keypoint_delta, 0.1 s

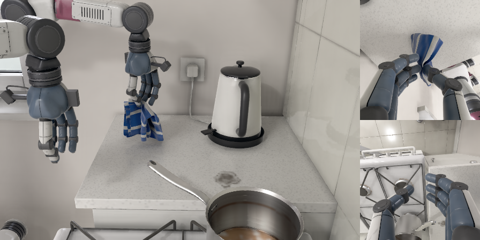R -254 354 624, 1 100 0, 2 0 100, 22, tips 0 -21 145, 23 19 146, 0 19 146, -23 19 147. L -109 361 936, 0 100 5, -58 4 -82, 2, tips 0 14 145, 23 -11 147, 0 -5 145, -23 -11 147. Camera 1416, 0 41 91, 100 0 0

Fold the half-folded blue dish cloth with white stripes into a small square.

R500500500500500505500500496t500499501i500500500m500500500r500500500 L499500506500500508500500496t500499500i500500500m500501500r500501500
